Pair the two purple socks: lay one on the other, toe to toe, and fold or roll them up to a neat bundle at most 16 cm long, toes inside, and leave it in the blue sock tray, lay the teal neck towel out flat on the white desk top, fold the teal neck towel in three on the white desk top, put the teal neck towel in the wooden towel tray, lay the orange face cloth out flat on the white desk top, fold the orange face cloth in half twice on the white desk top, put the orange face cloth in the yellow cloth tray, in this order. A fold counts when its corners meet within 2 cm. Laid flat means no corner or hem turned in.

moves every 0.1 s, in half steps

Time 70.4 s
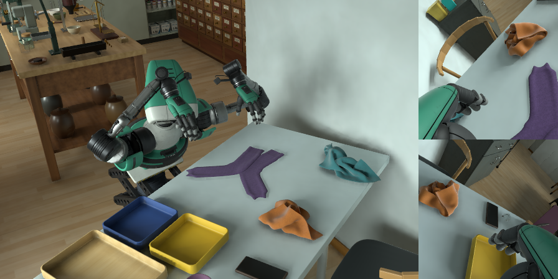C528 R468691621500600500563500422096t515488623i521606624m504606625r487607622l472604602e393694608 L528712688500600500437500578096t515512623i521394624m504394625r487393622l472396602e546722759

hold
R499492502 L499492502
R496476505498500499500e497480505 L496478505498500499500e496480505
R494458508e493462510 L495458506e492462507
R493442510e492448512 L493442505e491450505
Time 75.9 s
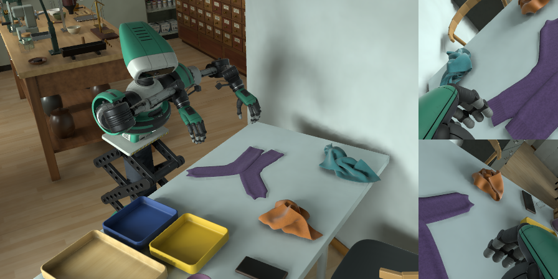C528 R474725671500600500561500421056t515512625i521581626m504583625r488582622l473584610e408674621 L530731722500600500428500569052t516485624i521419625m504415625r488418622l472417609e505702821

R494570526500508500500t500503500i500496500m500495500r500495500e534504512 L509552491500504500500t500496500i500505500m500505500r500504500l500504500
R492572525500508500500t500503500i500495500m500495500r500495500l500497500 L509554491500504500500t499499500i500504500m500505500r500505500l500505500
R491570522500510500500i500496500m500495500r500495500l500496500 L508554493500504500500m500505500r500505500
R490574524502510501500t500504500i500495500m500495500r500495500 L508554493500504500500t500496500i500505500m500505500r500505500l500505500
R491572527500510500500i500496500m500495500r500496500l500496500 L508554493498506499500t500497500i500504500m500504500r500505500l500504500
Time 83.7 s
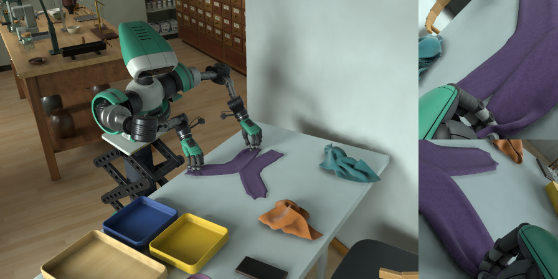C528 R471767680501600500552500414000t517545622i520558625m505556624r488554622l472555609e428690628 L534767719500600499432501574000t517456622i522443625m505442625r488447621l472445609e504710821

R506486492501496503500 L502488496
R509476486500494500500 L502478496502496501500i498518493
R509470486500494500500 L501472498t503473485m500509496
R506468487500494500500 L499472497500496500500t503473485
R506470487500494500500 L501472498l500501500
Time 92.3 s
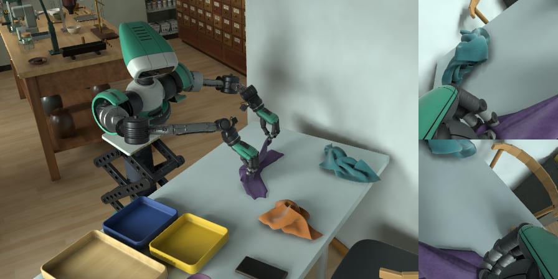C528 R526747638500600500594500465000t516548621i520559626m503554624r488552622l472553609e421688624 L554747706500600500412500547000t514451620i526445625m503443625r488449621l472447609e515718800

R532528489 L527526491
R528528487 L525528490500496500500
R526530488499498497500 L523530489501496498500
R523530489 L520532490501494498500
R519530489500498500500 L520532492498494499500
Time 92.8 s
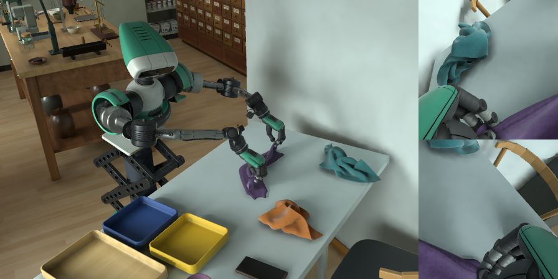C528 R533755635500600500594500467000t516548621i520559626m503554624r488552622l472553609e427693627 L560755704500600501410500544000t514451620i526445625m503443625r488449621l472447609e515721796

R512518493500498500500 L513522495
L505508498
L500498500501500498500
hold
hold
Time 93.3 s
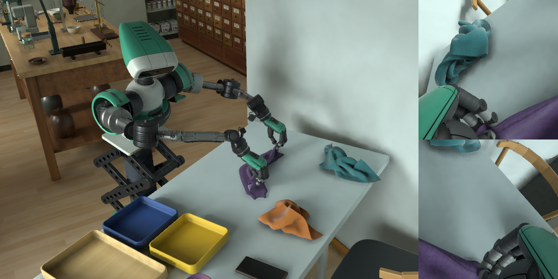C528 R535757635500600500595500467000t516548621i520559626m503554624r488552622l472553609e429695628 L562757703500600500409500542000t514451620i526445625m503443625r488449621l472447609e515722795

R500500500
hold
L499498502
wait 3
R485484508 L488484507500502500500
R471470515500502500500 L473470514499504502500
R460458518 L466460519499504502500
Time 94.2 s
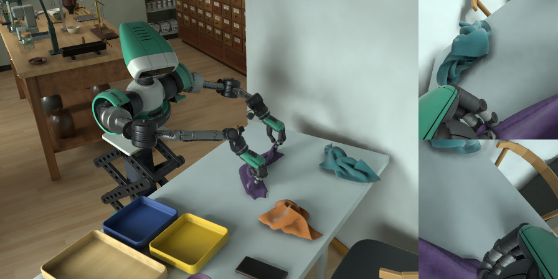C528 R532754636500600500594500467000t516548621i520559626m503554623r488552622l472553609e426693626 L560755704500600500410500544000t514451620i526445625m503443625r488449621l472447609e515721797

R457462519500504500500 L466462519500504500500
R458464517e468470482 L467464517500506500500
R461468517 L466466515e498480523
R461468517502502501500 L464468516499506502500
R459468516 L463468517
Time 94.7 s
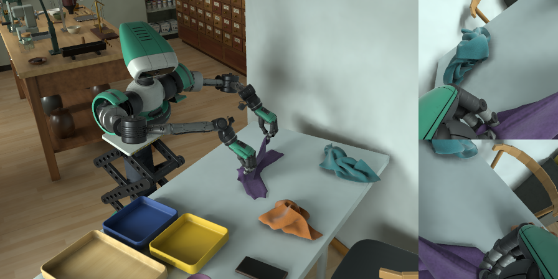C528 R522746640500600500594500465000t516548621i520559626m503554624r488552622l472553609e418687622 L551746709500600499412500547000t514451620i526445625m503443625r488449621l472447609e514716803

R455470518 L459470520502506501500
R453470519499502502500 L457468519502506501500
R452470521 L455468520500506500500
R452470521 L455468520500506500500
R455472520 L455472518500506500500
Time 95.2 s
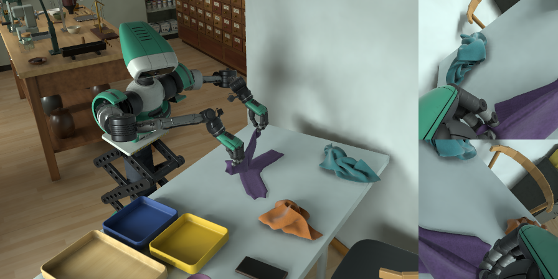C528 R511738645500600500593500463000t516548621i520559626m503554624r488552622l472553609e410683619 L541739714500600500414500551000t514451620i526445625m503443625r488449621l472447609e512712809

R458474517502502501500 L461474517499506502500
R467480513 L472482513501504503500
R480488508 L481490506
R504508497 L501508498
R522524491 L517524493500498500500
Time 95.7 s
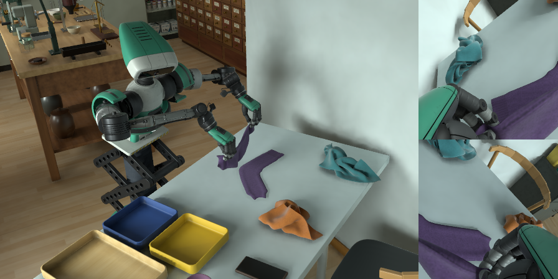C528 R504735648500600500593500462000t516548621i520559626m503554624r488552622l472553609e405681617 L535735716500600500416500554000t514451620i526445625m503443625r488449621l472447609e511710812

R533530487 L528532487500496500500
R536526486 L533526487500494500500
R536522484498498499500 L533522487500494500500
R535522483 L534520490
R535522483500498500500 L535522488498496499500
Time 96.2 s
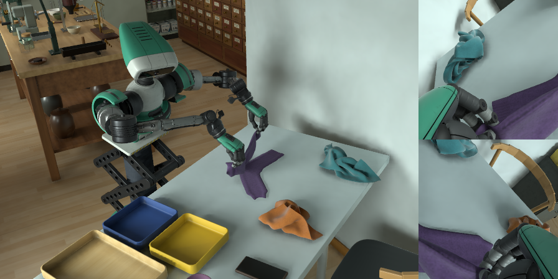C528 R513742644500600500593500463000t516548621i520559626m503554624r488552622l472553609e412684619 L542742713499600500414499551000t514451620i526445625m503443625r488449621l472447609e512714808

R535522483500498500500 L537524487500494500500
R535524483 L536526486500494500500
R534524485499498497500 L533526487501494498500
R534526485501498498500 L530526488
R534528485 L528528489498496499500
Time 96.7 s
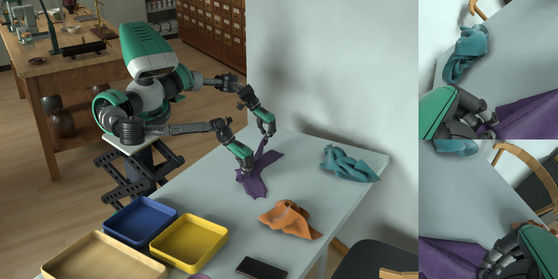C528 R522748640500600500594500465000t516548621i520559626m503554624r488552622l472553609e418688622 L551748710499600500412499547000t514451620i526445625m503443625r488449621l472447609e513718803

R534532485e526512515 L528530489498494499500e504506487
R531532486498498499500 L528528489500494500500
R520518492 L520516492
R506508496
R500498500
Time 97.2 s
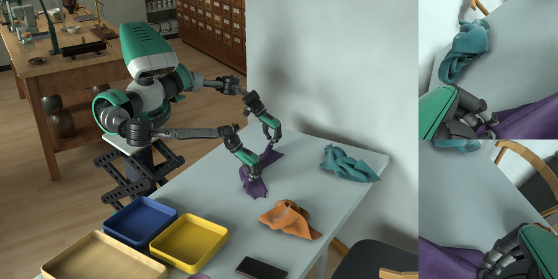C528 R528754637500600500594500466000t516548621i520559626m503554624r488552622l472553609e423691624 L557754707499600500410499544000t514451620i526445625m503443625r488449621l472447609e514719800

hold
hold
hold
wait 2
R504498497t503522488i500480492m501495498l500501500 L503500499t505479489i494515493m502509496r500499500
R509498495t501509495i501488495m501498499r500503500l500504500 L505500498499498497500t503492497i495509497m501505498r500497500l500497500
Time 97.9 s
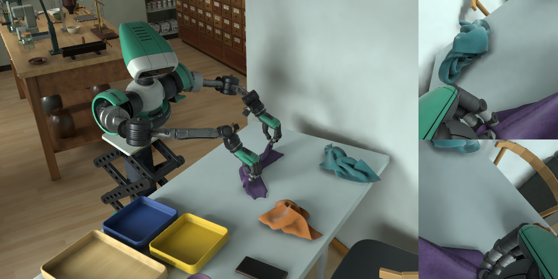C528 R528754637500600500594500466000t516548621i520559626m504554624r488552622l472553609e423691624 L557754708499600500410499544000t514451620i525445625m503443625r488449621l472447609e514719801

R511494496t499488502i501501499m501508501r499511500l500507500 L511494496t502513503i496497500m501495500r500489500l500493500
R509488495t498487503i500499500m500504502r500507500 L511486496t502514504i498498500m500499500r500493500
R505476494501502498500t498480504i499505500m500510502r500509500l500506500 L511476501500502500500t503521504i498492500m501493500r500491500l500491500
R503468495t499489502i500503500m500503501r500502500l500505500 L510468503500504500500t501511502i499496500m500499500r500498500l501496500
R498460495t500490501i500508500m500507500r500507500l501508500 L510460507500504500500t500509500i500493500m500494500r500494500l501493500
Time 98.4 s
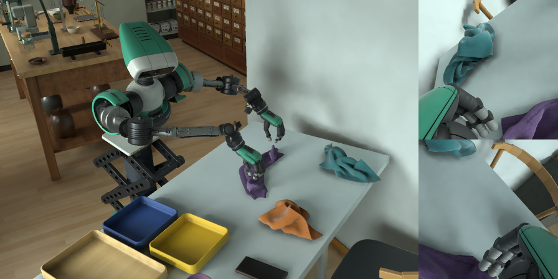C528 R530750636501600500594500465017t515530625i521562625m504563626r488562622l472562609e424690625 L559750707500600500410500544016t515469625i521438625m504438625r488438621l472437609e515718800

R495458496t500500499i500501500m500500499r500501500l500503500 L507456508500506500500t500501500i500499500m500499500r500498500l500498500
R492456494t500496500i500505500m500505500r500506500l500507500 L507454508500508500500t500505500i500494500m500493500r500493500l500493500
R490458493500498500500t500500499i500501500m500501500r500501500l500502500 L506454510500508500500t500501500i500498500m500498500r500498500l500497500
R487458494t500493500i500507500m500507500r500507500l500507500 L506456510500508500500t500507500i500493500m500493500r500493500l500492500
R486456497499496502500t500498500i500502500m500502500r500502500l500501500 L506456512500510500500t500501500i500499500m500499500r500499500l500498500
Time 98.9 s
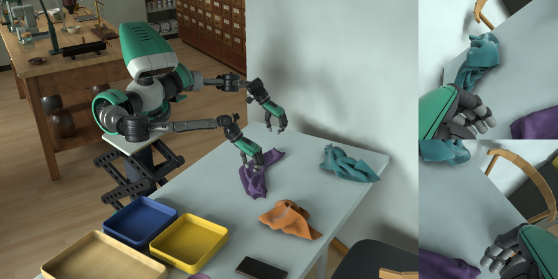C528 R528739634501600500594499466025t515527624i521567626m504567625r488568622l473570610e422686624 L561739709500600500413500550026t515474624i521433625m504433625r488432621l473430609e516715800

R482454500499496502500t500493500i500506500m500507500r500507500l500507500 L505456513500510500500t500507500i500494500m500494500r500493500l500494500
R479454501500496500500t500498500i500502500m500502500r500502500l500502500 L503454517500512500500t500502500i500499500m500499500r500498500l500499500
R475454501500494500500t500493500i500507500m500507500r500507500l500508500 L500454518500514500500t500507500i500493500m500493500r500493500l500493500
R473456500500494500500t500489500i500511500m500510500r500510500l501508500 L498456517500514500500t500510500i500489500m500489500r500490500l500490500
R481472502t500488500i500512500m500512500r500512500l501510500 L499472511t500512500i500487500m500487500r500488500l500488500
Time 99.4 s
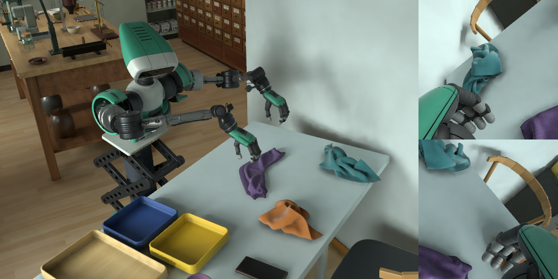C528 R523728634500600500595500470043t515518624i521576626m504576625r488577622l472579610e416682622 L562728713500600500419500559042t515482625i521424626m504424625r487424622l472421609e515712802

Rr500508500 L500488504
R500500500l500505499 Li500496500m500496500
hold
R500498500
hold
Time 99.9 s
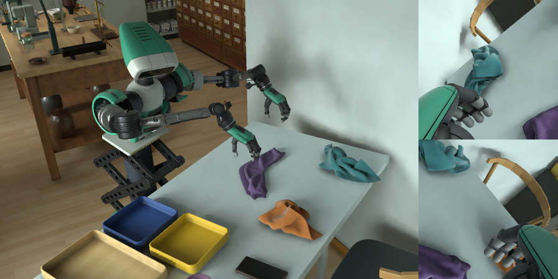C528 R522727634500600500596500471060t515509624i521584626m504584625r487585622l473587609e415681622 L562727714500600500420500560060t515490624i521416626m504416625r487415622l472413609e515711802

hold
R500498500
hold
hold
R499498502
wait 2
R476500486 L493504474500510500500i500501500m500501500
R453500473500498500500 L486508446500518500500t500499500i500499500r500501500l500501500
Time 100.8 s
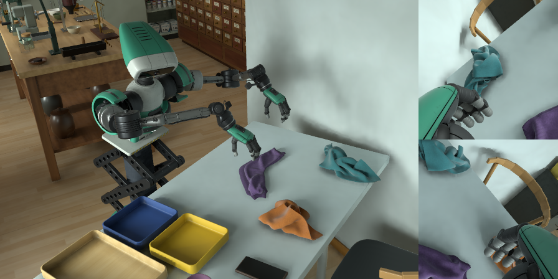C528 R521727634500600500596500471060t515509624i521584626m504584625r487585622l473587609e414681621 L562727712500600500421500561060t515490624i521416626m504416625r487415622l472413609e516711802

R436498462 L480510430500524500500i500501500
R437498465502498501500 L480510430500524500500i500499500l500501500e514506453
R439498470 L481512433500524500500t500495500i500503500m500501500r500501500
R442498472501498503500 L481516433500522500500t500499500i500502500r500501500l500501500
R444498473 L478518431500522500500t500497500m500501500
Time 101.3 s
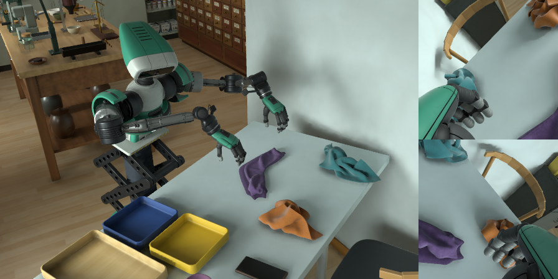C528 R506726626500600500596500472060t515509624i521584626m504584625r487585622l473587609e399683615 L557730695500600500435499576055t515487625i521417626m504417625r488416622l472415609e519714789

R445498471500496500500e443502490 L477520429498522499500t500501500r500501500
R448498475 L477518429498522499500m500501500
R449498477 L478516431498520499500t500500499r500501500l500501500
R451504478501498503500 L475520428500520500500t500501500i500501500m500501500r500501500
R451500476 L473520423500522500500t500499500i500500499r500501500
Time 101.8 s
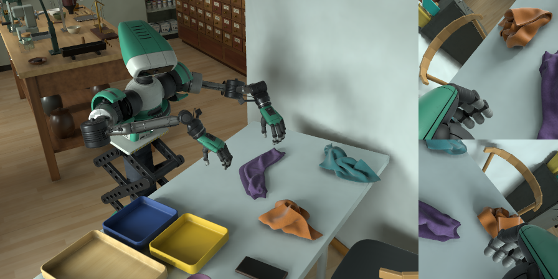C528 R493726620500600500597500474060t515509624i521584626m504584625r487585622l473587609e385685613 L551735678500600500450500587055t515488624i521418626m504418626r488418622l472416609e520716775

R450500476499496502500 L469520414498524499500i500501500m500501500r500501500
R449498477500496500500 L464522409498524499500t500499500r500501500l500501500
R450498480500496500500 L461524406498522499500t500495500i500503501m500502500r500501500
R451498481 L463524407498522499500t500499500i500502500r500501500
R454500480500496500500 L464524409500522500500t500496500i500502500r500501500
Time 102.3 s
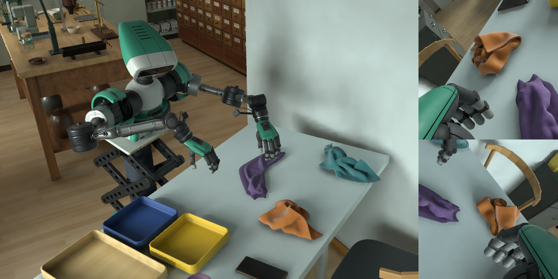C528 R480726614500600500597500477060t515509624i521584626m504584625r487585622l473587609e373688613 L543741655499600500469500595050t515485624i521420626m504420626r488419622l472417609e517717756

R459500480 L466524415498522499500t500501500r500501500l500501500
R464500483 L468526424498520499500e480496435
R467500486501498503500 L471528435498516499500
R474500490 L479530447498512499500
R481498493500498500500 L483528458498510499500
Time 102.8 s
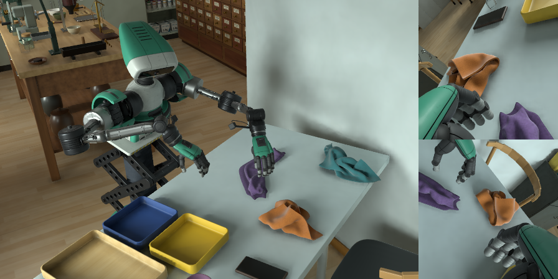C528 R472727610500600500598501479060t515509624i521584626m504584625r487585622l473587609e364691615 L535748637499600500484500599050t515485624i521421626m504420626r488420622l472418609e511717740

R488500497 L490528471
R492500498 L493528479500504500500
R494500499 L496530485500504500500
R494500499 L497532488
L498532490498502499500
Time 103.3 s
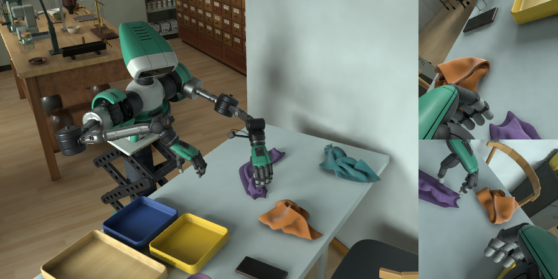C528 R470727609500600500598500479060t515509624i521584626m504584625r487585622l473587609e362691615 L533755631499600500488500599050t515485624i521421626m504420626r488420622l472418609e508718734

R496498500 L495530493
R496498500 L495532496500502500500
L499530497
L501520498
L500508500
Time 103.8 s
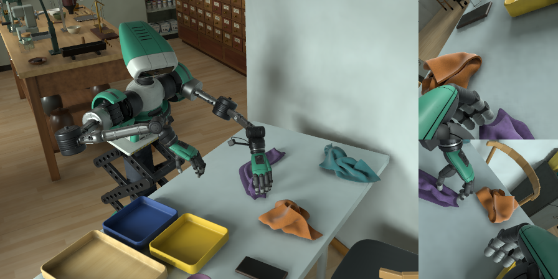C528 R469727609500600500598500479060t515509624i521584626m504584625r487585622l473587609e361691615 L533763630499600500490500599050t515485624i521421626m504420626r488420622l472418609e506721733

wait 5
R500500500
hold
hold
L500502500
L500506500503500499500
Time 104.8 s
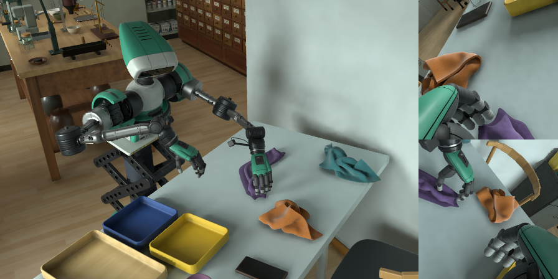C528 R469727609500600500598500479060t515509624i521584626m504584625r487585622l473587609e361691615 L533764630499600500490500599050t515485624i521421626m504420626r488420622l472418609e506721733

L500510500507500499500
L498512499507500499500
L497512501506500501500
L499510502
L500508500
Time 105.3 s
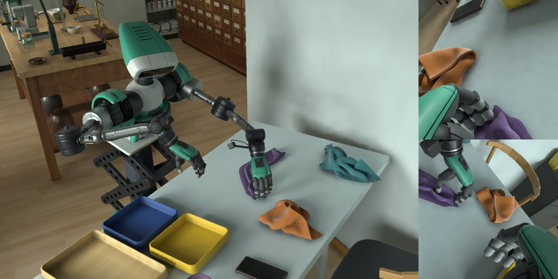C528 R469727609500600500598500479060t515509624i521584626m504584625r487585622l473587609e361691615 L533766630499600505490495599050t515485624i521421626m504420625r488420622l472418609e504720730

L499508502
L501508503
L501508503
Li500499500
L501510503
Lt500498500i500501500r500505500l500504500
Lt500491499i500505499m500502500r500507500l500506500
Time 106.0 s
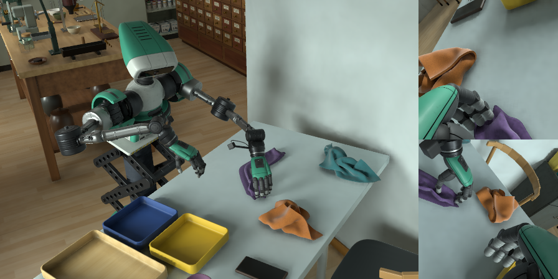C528 R469727609500600500598500479060t515509624i521584626m504584625r487585622l473587609e361691615 L533766630500600504490496599049t515485624i521421625m504421625r488422622l472420609e504720730

Lt501484498i500508499m500504500
Lt501483497i500509499m500505500l500503500
Lt501482496i500510498m500507499r500503500l500503500
Lt501491498i500507499m500506500r500505500l500505500
L499508502t500497500i500504500m500505500r500506500l500505500
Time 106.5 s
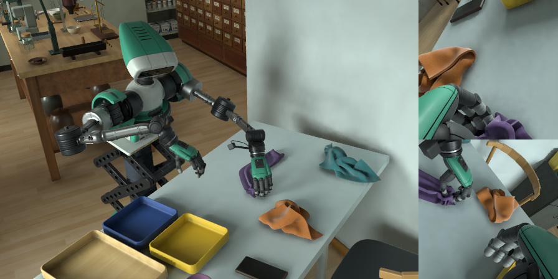C528 R469727609500600500598500479060t515509624i521584626m504584625r487585622l473587609e361691615 L533767630500600504490496599018t516465621i521434623m504428623r488429622l472427609e504720730

L499508502t500503502r500505500l500505500
Lt499505502i500499501m500501501r500504500l500504500
Lt500505502i500499501m500501502r500503500l500504500
L501510503t500505501m500501501l500502500
Lt500506501i500497501m500500501r500498500l500498500
Lt499506502m500500501r500497500l500496500
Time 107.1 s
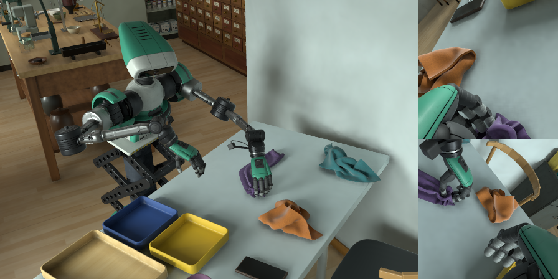C528 R469727609500600500598500479060t515509624i521584626m504584625r487585622l473587609e361691615 L533767629500600504490496599021t516469623i521435625m504431624r488435622l472433609e504720730

Lt499506502r500496500
L501510503t500503501i500498501m500498501r500501500l500501500
Lt500495499i500503500m500501500r500505500l500505500
Lt501489497i500506499m500502500
L501510503t501488497i500507499m500503500
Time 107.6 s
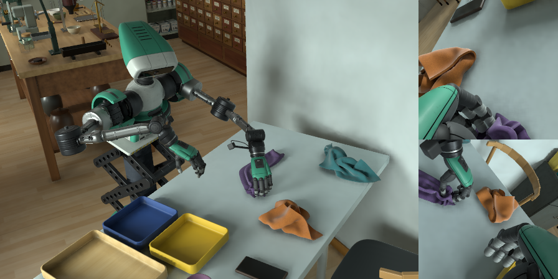C528 R469727609500600500598500479060t515509624i521584626m504584625r487585622l473587609e361691615 L533767629500600504490496599020t515468623i521435625m504432624r488435622l472433610e504720730

Lt502484495i500509497m500505499r500502500l501502500
Lt501487496i500507498r500502500
Lt501483494i500510497m501506499r500502500l500502500
Lt501486495r500502500l500502500
L501508503t501488495r500503500l500503500
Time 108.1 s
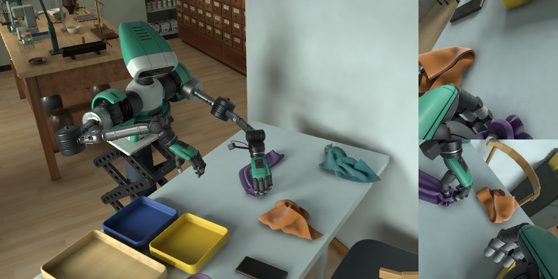C528 R469727609500600500598500479060t515509624i521584626m504584625r487585622l473587609e361691615 L533767630500600504490496599003t517457621i521440624m504438623r488438622l472436609e504720730

L501510503t500491497i499508498r500503500l500503500
Lt500490496i499509498m500503500r500503500l500503500
Lt500491497
Lt501482492i499513496m500505499r500503500l500502500
hold
Lt502476488i499516494m500507498l500502500
L501510503t503475487i499517493r500502499
Lt503474486i499518492m500507497
Li499519492m500507497r500502500l500501500
Lt503474486r500502500
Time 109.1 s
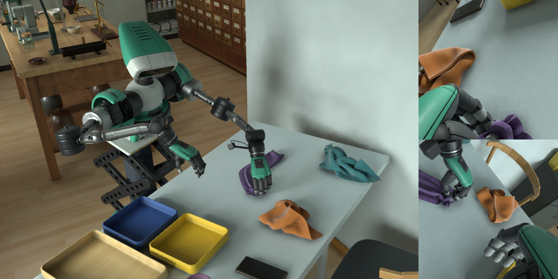C528 R469727609500600500598500479060t515509624i521584626m504584625r487585622l473587609e361691615 L532767630499600504490496599001t515457621i518441625m504441624r487444622l472442609e504720730

Ll500501500
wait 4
L503500508501500498500
L503490512498502499500
L504482515t504474486i502520492m501507497l500501500
L504474515498504499500r500501500
